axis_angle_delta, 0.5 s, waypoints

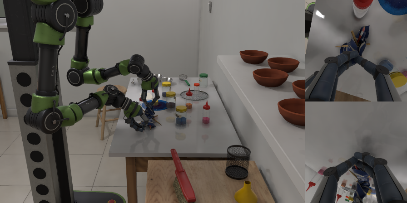R 353 27 40, 34 25 -91, -93 21 -29, 0, tips 0 -5 144, 12 4 145, -12 4 145. L 381 178 98, 0 -1 -100, 89 45 0, 0, tips 0 4 142, 12 -3 144, -12 -6 145. Base. Camera 507 -1347 728, -7 93 -37, 100 7 -1

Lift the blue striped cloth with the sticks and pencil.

right thumb: 0.0 0.3 -0.1; index: 0.0 -0.3 -0.1; middle: 0.0 -0.2 -0.1
left position: 0.0 0.0 0.0; thumb: 0.0 -0.5 -0.2; index: 0.0 0.3 -0.1; middle: 0.0 0.7 -0.3
base: 0.0 0.0 0.0
